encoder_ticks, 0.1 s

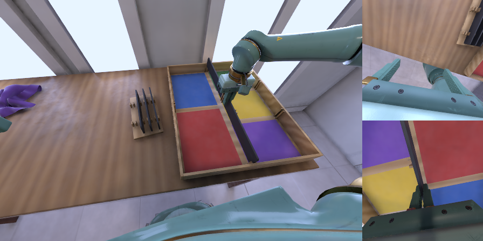R joints 122 57 -117 109 -111 90 -151, 500 -294 71, 0 0 -100, 11 99 0, 6. L joints 15 133 17 124 163 -93 64, 380 313 277, 0 0 -100, 0 -100 0, 110. Torso joints 207. Base. Head -14 55. Camera 196 -18 448, 55 -14 -82, -24 -97 0
3438,2691,712,3291,784,3070,333,6,2218,3565,2237,3461,3899,985,2773,110,207,0,0,2048,1888,2675

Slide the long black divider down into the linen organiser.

3432,2688,712,3283,788,3067,328,0,2218,3564,2237,3461,3899,986,2773,110,207,0,0,2048,1889,2675
